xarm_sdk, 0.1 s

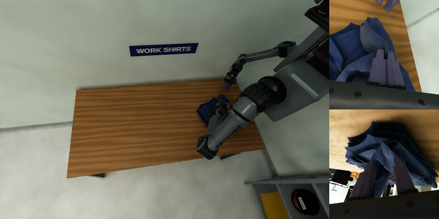R 326 -150 140, -35 57 -75, -53 -78 -34, 34. L 200 3 214, 29 -72 -63, -64 -63 44, 5. Base. Camera -27 792 1271, 35 -28 -89, -50 -86 8
right.set_servo_cartesian([326.4, -149.8, 139.8, -155.3, 34.5, -19.4])
right.set_gripper_position(303)
left.set_servo_cartesian([200.4, 2.8, 214.0, 145.0, -40.2, -20.8])
left.set_gripper_position(41)
base.move(0.0, 0.0, 0.0)

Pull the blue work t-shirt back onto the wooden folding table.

right.set_servo_cartesian([320.7, -159.5, 139.3, -145.7, 31.2, -14.7])
left.set_servo_cartesian([200.4, 2.8, 213.9, 145.0, -40.2, -20.8])
left.set_gripper_position(55)
base.move(0.1, 0.0, 0.0)
